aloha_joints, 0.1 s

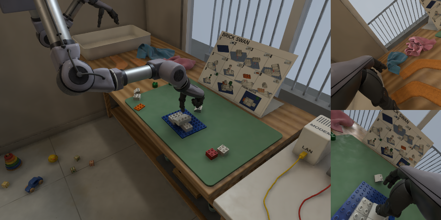R joints -10 34 95 29 -49 8, 434 -472 77, -2 0 -100, 100 -5 -2, 55, tips 15 12 125, 24 82 126, 5 82 125, -11 40 66, -27 38 59. L joints -1 3 135 3 -97 3, 414 279 262, 0 0 -100, -100 0 0, 96, tips 15 12 123, 26 -105 124, 5 -106 125, -16 -106 122, -40 -102 103. Torso joints 545. Base. Camera -88 -1041 631, 46 66 -60, 82 -57 -1
[-0.016, 0.059, 2.355, 0.046, -1.692, 0.045, 1.00, 0.015, 0.012, 0.123, 0.026, -0.105, 0.124, 0.005, -0.106, 0.125, -0.016, -0.106, 0.122, -0.040, -0.102, 0.103, -0.166, 0.601, 1.660, 0.515, -0.855, 0.132, 0.57, 0.015, 0.012, 0.125, 0.024, 0.082, 0.126, 0.005, 0.082, 0.125, -0.011, 0.040, 0.066, -0.027, 0.038, 0.059, 0.545, 0.000, 0.000, 0.000]

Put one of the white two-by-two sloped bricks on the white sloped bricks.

[-0.016, 0.059, 2.355, 0.046, -1.692, 0.045, 1.00, 0.015, 0.012, 0.123, 0.026, -0.105, 0.124, 0.005, -0.106, 0.125, -0.016, -0.106, 0.122, -0.040, -0.102, 0.103, -0.160, 0.602, 1.655, 0.528, -0.855, 0.110, 0.57, 0.015, 0.012, 0.125, 0.024, 0.082, 0.125, 0.005, 0.082, 0.125, -0.011, 0.039, 0.066, -0.027, 0.038, 0.059, 0.545, 0.000, 0.000, 0.000]
